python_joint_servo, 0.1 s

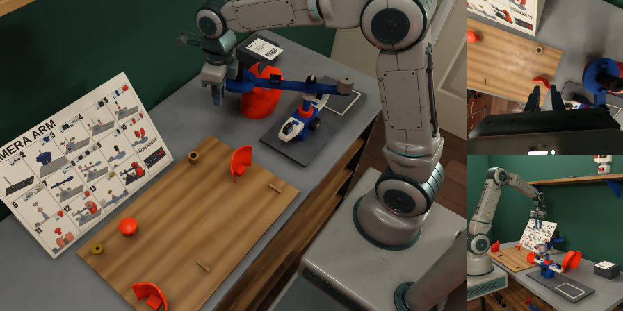R joints -3 17 7 98 -2 65 -12, 536 69 272, 1 0 -100, 39 -92 1, 21. Torso joints 501. Base. Camera 50 613 946, 39 -49 -78, -78 -63 0
arm.servo_j([-0.048, 0.288, 0.120, 1.708, -0.041, 1.136, -0.218])
arm.gripper.move(0.021)
torso.move(0.501)
base.move(0.000, 0.000, 0.000)

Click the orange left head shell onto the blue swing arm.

arm.servo_j([-0.139, 0.281, 0.145, 1.762, -0.042, 1.094, -0.049])
